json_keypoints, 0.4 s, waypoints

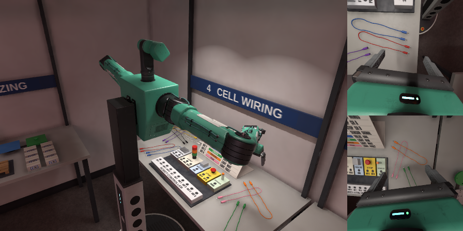R 435 -455 338, 34 8 -94, 22 -98 0, 110. L 198 434 225, -4 -27 -96, -99 16 0, 110. Base. Camera -509 -1103 1089, 50 76 -42, 83 -55 -1
{"right": {"points": [393.5, -464.1, 450.0, 420.3, -391.4, 337.6, 449.0, -518.2, 337.7]}, "left": {"points": [202.9, 466.7, 340.8, 133.5, 444.5, 225.4, 261.8, 423.7, 225.4]}, "base": [0.0, 0.0, 0.000]}

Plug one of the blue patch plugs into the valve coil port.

{"right": {"points": [393.3, -464.4, 450.0, 420.0, -391.7, 337.7, 448.8, -518.5, 337.6]}, "left": {"points": [211.6, 458.1, 332.3, 163.9, 431.7, 218.5, 241.2, 422.7, 214.9]}, "base": [-0.1, 0.1, 0.000]}
